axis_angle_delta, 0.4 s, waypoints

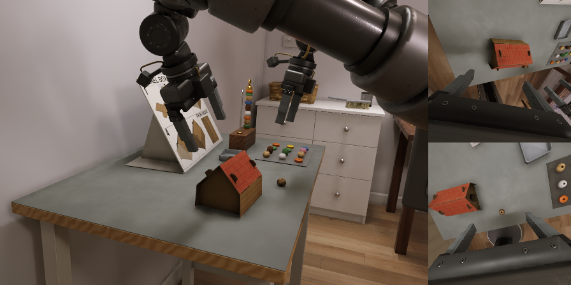R 438 -94 183, 16 13 -98, 14 -98 -11, 108. L 496 194 191, -18 -41 -89, 3 -91 41, 105. Camera 112 774 346, 51 -82 -25, -84 -54 4

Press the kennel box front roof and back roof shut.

right position: 2.0 -2.9 0.8; rotation: 0.65 0.75 0.11 2.2
left position: 0.3 1.7 1.1; rotation: 0.54 -0.84 -0.01 2.2; gripper: 11.0
